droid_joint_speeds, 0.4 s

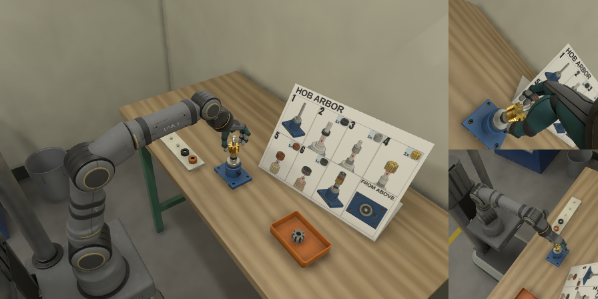R joints 15 6 17 82 -3 55 2, 536 18 132, 0 0 -100, 100 0 0, 46, tips 13 10 105, 20 69 105, 6 69 105. Torso joints 349. Base. Camera 60 -607 781, 44 62 -65, 82 -57 1

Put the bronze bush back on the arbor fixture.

[-0.02, 0.06, 0.00, -0.33, -0.02, 0.27, 0.00, 0.42, 0.000, 0.000, 0.000, 0.000, 0.000, 0.000, 0.000, 0.000, 0.000, 0.000, 0.000, 0.000, 0.000]
